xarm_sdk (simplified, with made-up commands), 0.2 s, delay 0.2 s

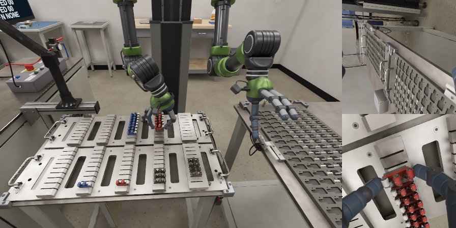R 478 -79 70, 0 -11 -99, -24 -96 11, 59, tips 0 -27 145, 12 25 150, -12 74 147. L 670 221 223, 88 0 -47, -47 0 -88, 126, tips 0 75 145, 12 -74 147, -12 -74 147. Base. Camera 987 -71 512, -79 6 -61, 6 100 2
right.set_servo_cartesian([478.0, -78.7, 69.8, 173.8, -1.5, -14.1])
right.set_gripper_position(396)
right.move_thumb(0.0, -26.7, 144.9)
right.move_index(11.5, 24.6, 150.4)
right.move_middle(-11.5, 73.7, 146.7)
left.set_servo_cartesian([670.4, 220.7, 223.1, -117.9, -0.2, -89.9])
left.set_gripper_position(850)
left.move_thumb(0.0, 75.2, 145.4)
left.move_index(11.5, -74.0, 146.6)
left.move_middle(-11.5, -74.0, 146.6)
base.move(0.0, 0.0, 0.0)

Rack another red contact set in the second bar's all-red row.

right.set_servo_cartesian([478.6, -79.4, 62.7, 173.9, -1.8, -13.9])
right.set_gripper_position(298)
right.move_thumb(0.0, -24.3, 144.3)
right.move_index(11.5, 20.3, 149.6)
right.move_middle(-11.5, 73.6, 146.8)
left.set_servo_cartesian([670.4, 220.6, 223.1, -117.9, -0.2, -89.9])
left.move_index(11.5, -74.1, 146.5)
left.move_middle(-11.5, -74.1, 146.5)
base.move(0.1, 0.0, 0.0)
